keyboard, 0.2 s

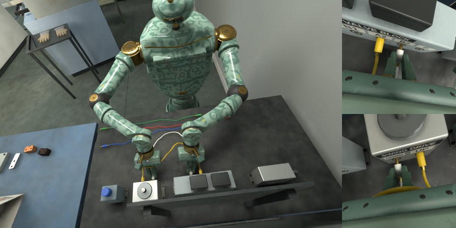R -180 756 168, 6 85 -52, -100 2 -9, 13. L -1 756 186, -6 85 -52, -99 -13 -10, 13. Base. Camera 809, -10 83 55, 99 12 0

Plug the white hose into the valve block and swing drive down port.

R> d1 s6 x13 L> s6 x13
